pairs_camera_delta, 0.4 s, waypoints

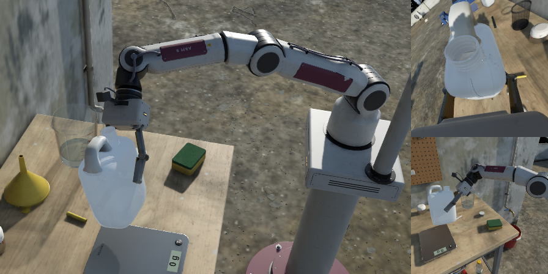R -203 90 1223, -10 97 -23, -95 -2 32, 90. Camera 1033, 9 -76 -64

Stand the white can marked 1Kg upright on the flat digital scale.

position x=+25 y=+55 z=-28 rotation rx=+5.3 ry=-15.9 rz=+3.2 grip=-12
